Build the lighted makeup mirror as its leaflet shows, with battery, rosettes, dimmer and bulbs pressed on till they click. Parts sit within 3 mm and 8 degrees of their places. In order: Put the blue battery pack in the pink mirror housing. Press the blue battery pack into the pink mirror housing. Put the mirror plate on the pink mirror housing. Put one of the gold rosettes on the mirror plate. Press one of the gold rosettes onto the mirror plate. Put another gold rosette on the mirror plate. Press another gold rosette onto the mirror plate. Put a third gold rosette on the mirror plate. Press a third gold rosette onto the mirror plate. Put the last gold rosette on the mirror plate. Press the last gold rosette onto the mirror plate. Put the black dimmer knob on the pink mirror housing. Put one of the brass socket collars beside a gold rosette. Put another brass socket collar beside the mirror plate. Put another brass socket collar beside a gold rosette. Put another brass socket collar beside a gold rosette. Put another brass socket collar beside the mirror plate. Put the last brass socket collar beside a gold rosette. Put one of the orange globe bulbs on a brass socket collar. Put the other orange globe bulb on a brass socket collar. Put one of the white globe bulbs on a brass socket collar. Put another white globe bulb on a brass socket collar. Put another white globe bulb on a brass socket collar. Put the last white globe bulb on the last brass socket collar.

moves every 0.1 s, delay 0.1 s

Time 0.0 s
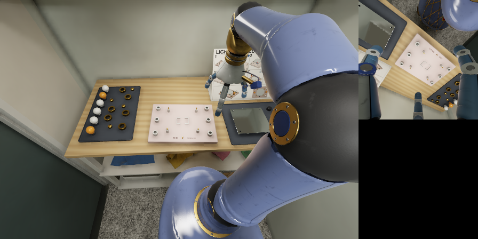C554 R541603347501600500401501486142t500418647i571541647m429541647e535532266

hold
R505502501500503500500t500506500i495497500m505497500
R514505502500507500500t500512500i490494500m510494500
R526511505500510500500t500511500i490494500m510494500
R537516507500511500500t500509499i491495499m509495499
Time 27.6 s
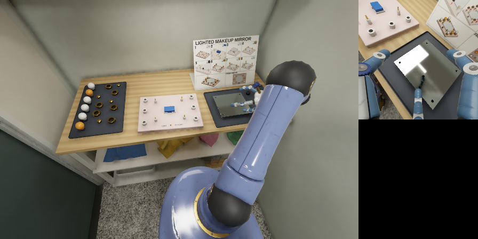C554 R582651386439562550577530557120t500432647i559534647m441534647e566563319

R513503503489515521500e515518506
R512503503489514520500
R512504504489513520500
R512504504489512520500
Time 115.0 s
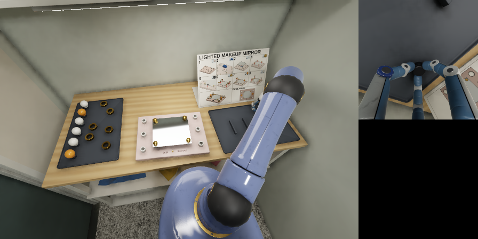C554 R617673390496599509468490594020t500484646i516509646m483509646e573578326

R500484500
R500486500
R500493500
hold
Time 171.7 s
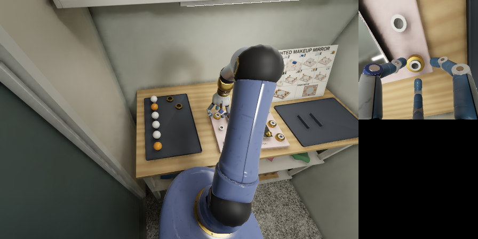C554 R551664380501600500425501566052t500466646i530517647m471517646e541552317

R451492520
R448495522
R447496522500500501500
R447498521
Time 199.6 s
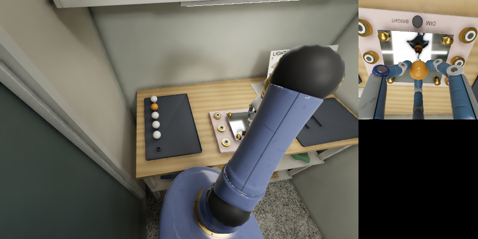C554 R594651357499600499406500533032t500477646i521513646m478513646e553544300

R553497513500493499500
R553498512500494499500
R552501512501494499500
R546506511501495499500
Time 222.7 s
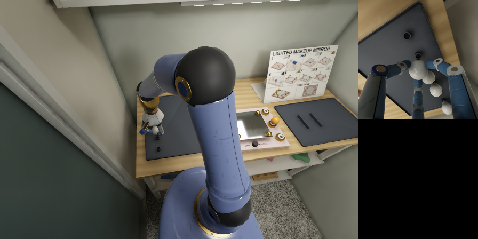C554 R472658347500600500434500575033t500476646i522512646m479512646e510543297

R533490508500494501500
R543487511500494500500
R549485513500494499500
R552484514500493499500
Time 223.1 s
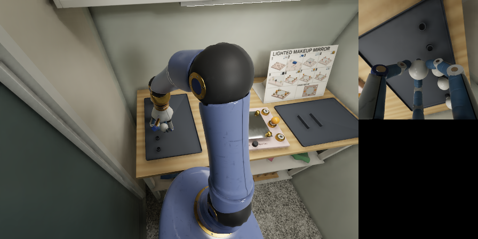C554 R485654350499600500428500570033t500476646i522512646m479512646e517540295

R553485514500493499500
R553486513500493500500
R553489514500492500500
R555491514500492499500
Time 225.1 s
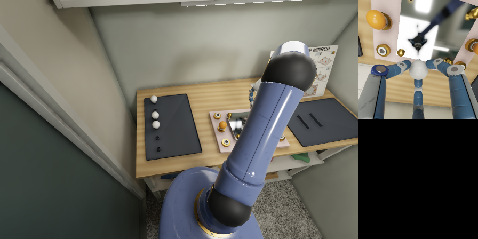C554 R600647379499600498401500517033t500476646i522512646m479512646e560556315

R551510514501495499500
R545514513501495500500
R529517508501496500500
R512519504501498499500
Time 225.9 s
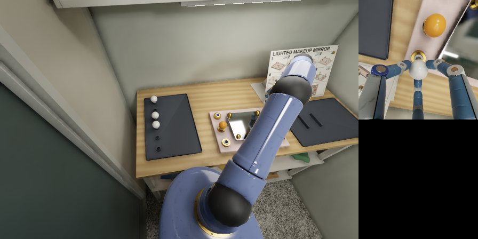C554 R625656385500600499400500506033t500476646i522513646m479512646e576576323

hold
R500503500
R499507500
R499509500
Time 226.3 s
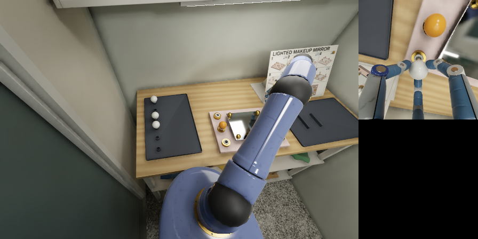C554 R625657385500600499400500506033t500476646i522513646m479512646e576576323

R500508501
R500505500
hold
hold
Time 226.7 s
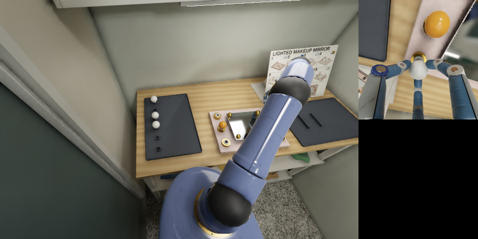C554 R625660385500600499400500506033t500476646i522513646m479512646e576577324

Ri483489491m519490490
R500500500
R500504500
R500508500
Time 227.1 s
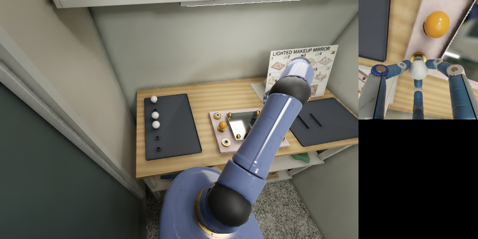C554 R625660385500600499400500506033t500476646i522512646m479512646e576577324

R500508500
R500506500
R500505500
R500506500
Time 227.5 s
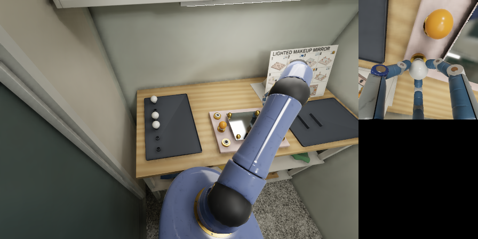C554 R625663385500600499400500506033t500476646i522512646m479512646e576578324

R500506500
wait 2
R500501500
R500498500i482491492m518488491
hold
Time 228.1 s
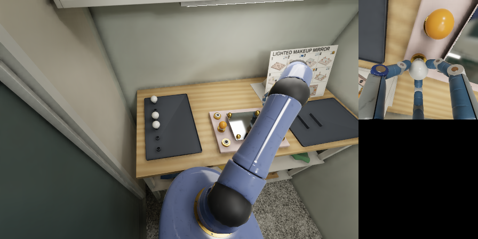C554 R625663385500600499400500506033t500476646i522512646m479512646e577578324

hold
Rt500511496i486493494m514491493
Rt500504499i495497498m505497498
Rt500499500i501500500m499500500
R500499500t500499500i501501500m499501500
Rt500498500i501501500m499501500
Rt500498500i502501500m498501500
Rt500494500i505503500m495503500
Rm495503500
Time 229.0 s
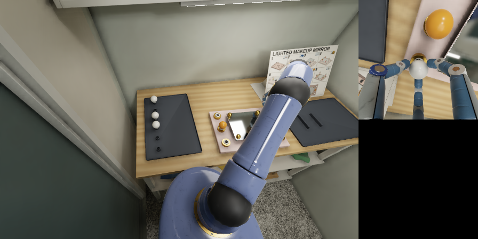C554 R625663385500600499400500506039t500473647i525514646m477514646e576578324

Rt500496500i503502500m496502500
Rt500498500
R500498500
R500491500m499500500
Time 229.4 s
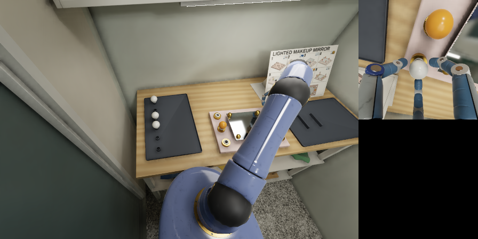C554 R625663385500600499400500506049t500467647i529516646m472516646e576578324

R498482500
R488474498
R477471496500499500500
R462479494500498500500
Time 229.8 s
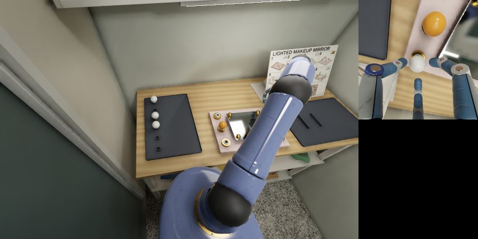C554 R623656385500600499400500506050t500467647i529516646m471516646e574574323

R452490492e469467490
R446497491499498501500
R445499491499497501500
R445500491
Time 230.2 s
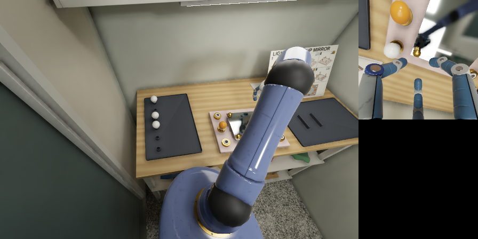C554 R605650382500600500400500504050t500467647i529516646m471516646e563560318

R446500491500498500500
R446500491499497500500
R446500491499497501500
R446500492499497501500
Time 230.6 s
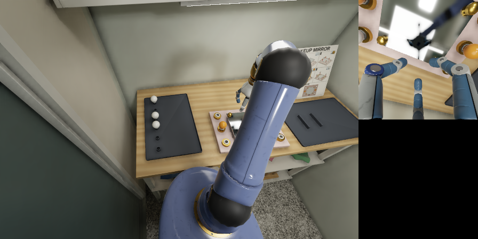C554 R581650379501600500400501500050t500467647i529516646m471516646e551551312

R445500492500497501500
R446500491500497500500
R446500491499497500500
R446500491499497501500
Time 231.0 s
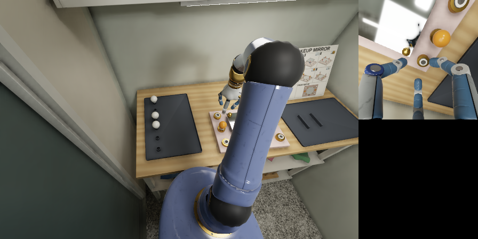C554 R558650375501600500400501496050t500467647i529516646m471516646e542545307

R445500492500497501500
R446500492500497501500
R446499491499497501500
R446500491499497500500
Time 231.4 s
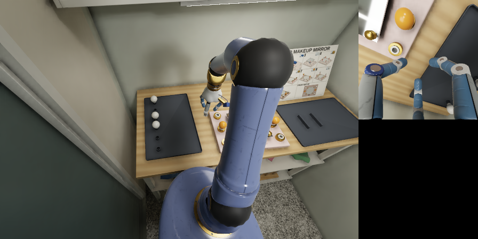C554 R535650372500600500400500491050t500467647i529516646m471516646e534543304

R445500491500497500500
R446500491500497501500
R446500491500497501500
R446500492500497501500
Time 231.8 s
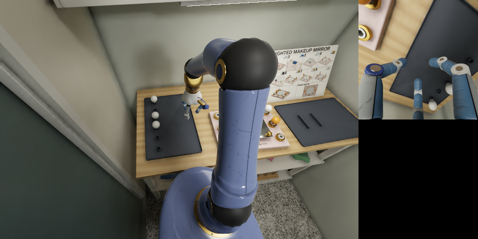C554 R512650368501600500401501487050t500467647i529516646m471516646e527542302

R445500492500497501500
R446500491500497500500e477505503
R447501491e476506503
R449504492500498501500
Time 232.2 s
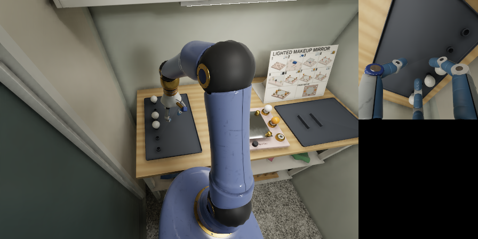C554 R489651365501600500402501483050t500467647i529516646m471516646e518544303

R455509493500498501500
R471514495
R487516498500499501500
R497511500
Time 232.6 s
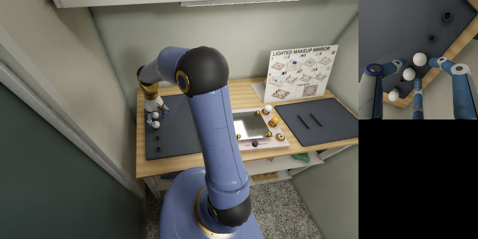C554 R471654362501600500402501480050t500467647i529516646m471516646e510548306

hold
hold
hold
R501512500
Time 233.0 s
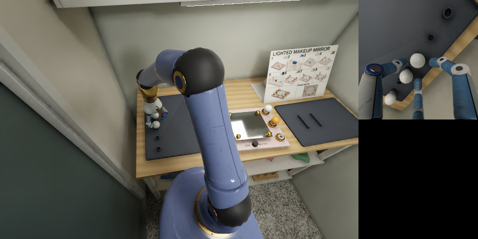C554 R469657362500600500402500480050t500467647i529516646m471516646e509549307

R501523500
R501525501
R500519500
R500511500
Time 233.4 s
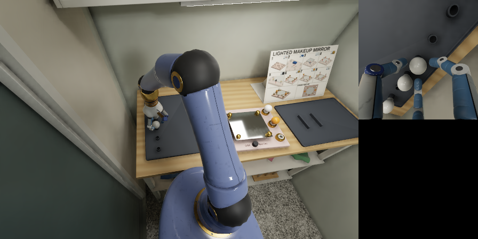C554 R470665362500600499402500480050t500467647i529516646m471516646e508551310

hold
hold
hold
Rt500505500i496498500m504498500
hold
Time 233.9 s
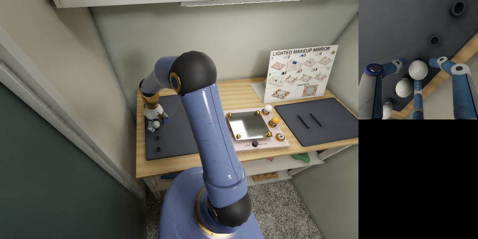C554 R470667362500600500402500480050t500467647i529516646m471516646e507553312

Rt500505500i496498500m504498500
Rt500505500i496498500m504498500
Rt500505500i496498500m504498500
Rt500505500i496498500m504498500
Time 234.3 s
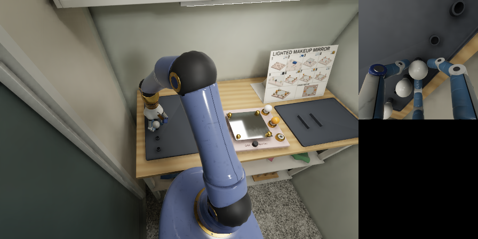C554 R470667362500600500402500480039t500473647i524514646m476514646e507553312

Rt500500499i496498500m500499500
Rt500504498i496498498m505497498
Rt500510496i489494495m512493495
Rt500512496i488493494m515492494
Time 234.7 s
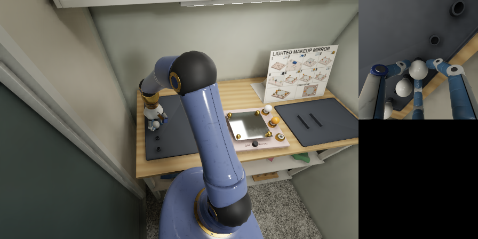C554 R470667362500600500402500480036t500475646i522513647m477513647e507553312

Rm514492494
Ri488493495
hold
Ri487492494
R500496500
R500488500
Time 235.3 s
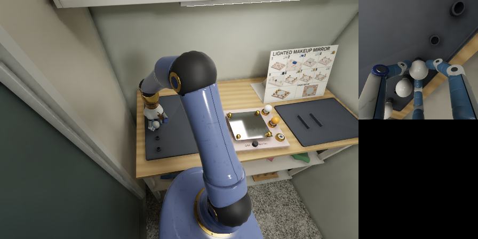C554 R470667362500600500402500480033t500477646i521512646m478513646e507553312

R500480499
R500475499
R500479500
R500490500
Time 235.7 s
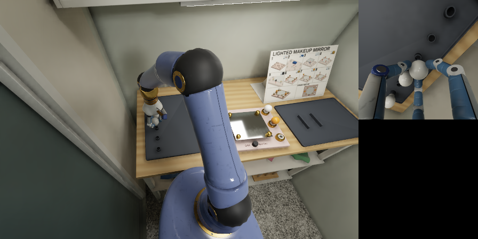C554 R470659362500600500402500480033t500476646i522512646m478513646e509550309

hold
R500500500
hold
R506498500500501500500
R514495499500503500500
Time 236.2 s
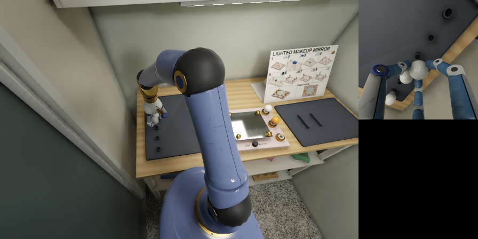C554 R470657362500600500402500480033t500476646i522512646m478513646e509549308

R527492497500504500500
R540488495500504500500
R549485494500504500500
R553484494500504499500t500511496i486492494m515491493
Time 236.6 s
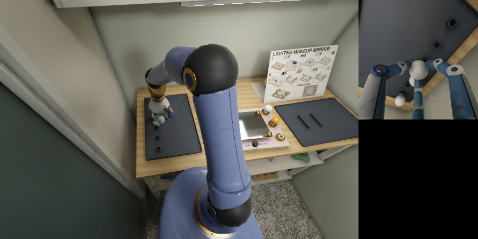C554 R480654361500600500401500485033t500476646i522512646m478513646e515545303

R555485494499504499500t500513495i484491493m517490492
R555486494499505499500t500514494i482490491m519489490
R556487494499506499500
R556489493500506500500
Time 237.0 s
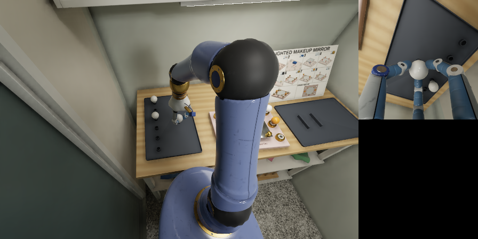C554 R503648358500600500400500491032t500477646i521512646m478513646e525539294

R556492494500505500500m518489491
R556495494499505499500
R557498494499506499500
R557499494500506499500
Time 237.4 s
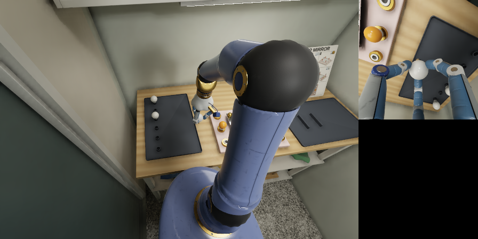C554 R527644355499600500400499499032t500477646i521512646m479513646e531536288

R558500493500506499500
R557500493500506499500
R557500494500506499500
R557500494500506499500
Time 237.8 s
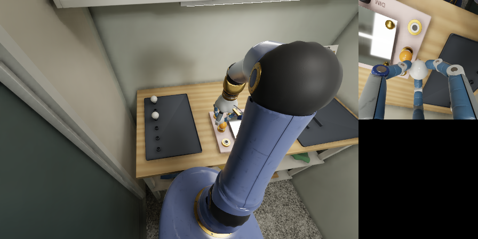C554 R551644352499600500400499508032t500477646i521512646m479513646e536536286

R557500494499506499500
R556501494499506499500
R557502494500506499500
R557503494501505499500
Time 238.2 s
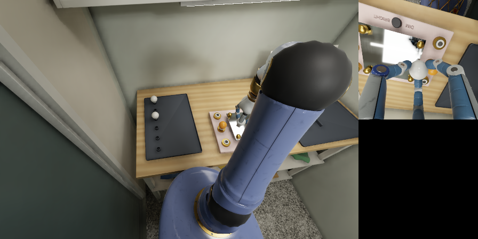C554 R576644349499600499401499517032t500477646i521512646m479513646e543537290

R557503494500505499500
R556504494500505499500e520511517
R557506494500505499500
R556507493500504499500
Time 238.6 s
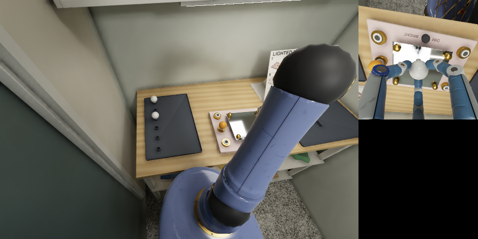C554 R600646346499600499403499525032t500477646i521512646m479513646e552542296

R556509493500504499500
R553511494501504499500
R540515496501503499500
R522519498500502499500
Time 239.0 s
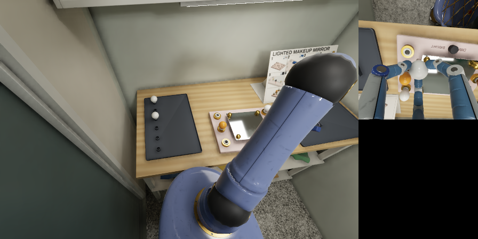C554 R623650343499600499405499530032t500477646i521512646m479513646e564549302

R507516500
R501507501
hold
hold
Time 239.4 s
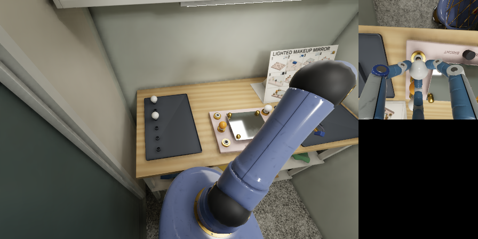C554 R629656342499600499405500532032t500477646i521512646m479513646e569553305

R500504501
R500508501
R500510501
R500508500
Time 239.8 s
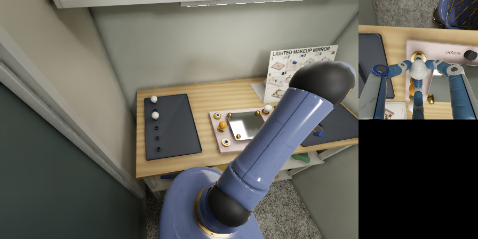C554 R629658343500600499405500532032t500477646i521512646m479513646e570554306

R499505500
hold
R500500500
hold
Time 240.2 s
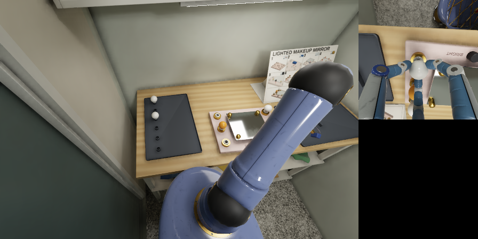C554 R629660343500600499405500532032t500477646i521512646m479513646e570555306

hold
hold
R500504500
R500508500
R500508500
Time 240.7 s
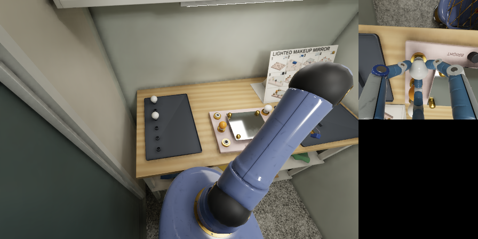C554 R629661343500600499405500532032t500477646i521512646m479513646e571555306

R500506500
R500505500
R500507500
hold
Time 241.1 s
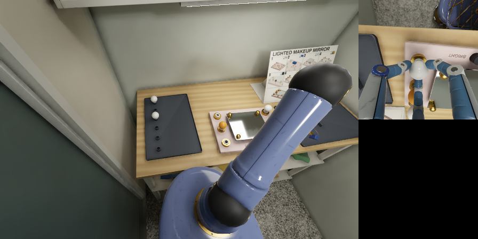C554 R630663343500600499405500532032t500477646i521512646m479513646e572556307

hold
R500502500
R500498500
R500498500
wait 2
Rt500507497i491494496m510495496
Rt500499500i499500500m501500500
Ri501500500m499500500
